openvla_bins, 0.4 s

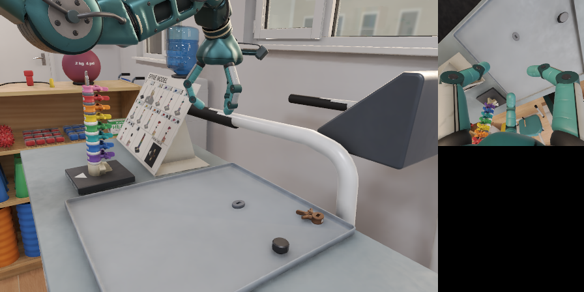R -3 -89 677, -4 95 31, -47 26 -85, 69, tips 0 -51 153, 35 20 148, -32 19 144. Base. Camera 1231, 4 -95 -31

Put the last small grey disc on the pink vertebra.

167 142 121 128 149 136 77 128 141 116 123 125 123 132 126 126 128 128 128
